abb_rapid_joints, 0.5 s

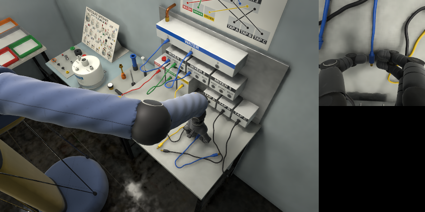R joints 81 54 -124 77 -43 1 18, 773 -578 816, 11 2 -99, -14 99 0, 24, tips 0 -24 159, 15 23 160, -15 22 160. Torso joints 923. Base. Camera 255 -969 1961, 35 49 -80, 76 -64 -6
MoveAbsJ [81.2,54.1,-123.5,77.4,-43.0,1.0,18.4], vmax, fine, tool0;
g_MoveTo 23.9;
Set_thumb [0.0,-23.8,158.9];
Set_index [15.2,22.7,160.1];
Set_middle [-15.2,22.5,160.3];
Set_torso [923.1];
Set_base [0.0,0.0,0.0];

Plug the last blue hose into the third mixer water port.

MoveAbsJ [80.5,53.7,-123.4,76.8,-43.0,0.8,18.8], vmax, fine, tool0;
Set_thumb [0.0,-23.9,158.8];
Set_index [15.2,22.3,159.9];
Set_middle [-15.2,22.2,160.3];
